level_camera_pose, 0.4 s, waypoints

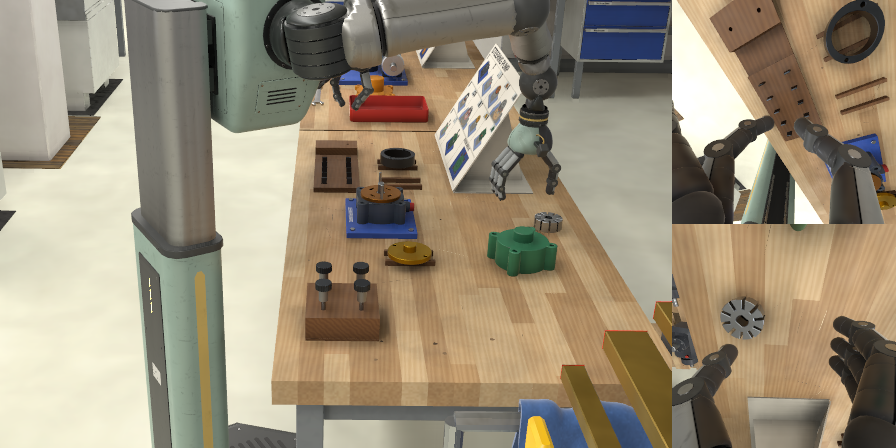R 414 716 1791, -2 100 0, -99 -2 -16, 97, tips 0 -58 145, 23 57 146, 0 56 147, -23 57 146. L 39 624 2117, -9 100 3, 86 10 -50, 20, tips 0 20 145, 23 -102 129, 0 -18 147, -23 -102 129. Base. Camera 806, 1 41 91, 100 -1 0
R604679698498600500401498484097t500500500i500500500m500500500r500500500 L510656779491600503586510450020t500500500i500500500m500500500r500500500 B500500500

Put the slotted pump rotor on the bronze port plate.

R618684697499600499404499472097r500501500 Lt500499500m500499500
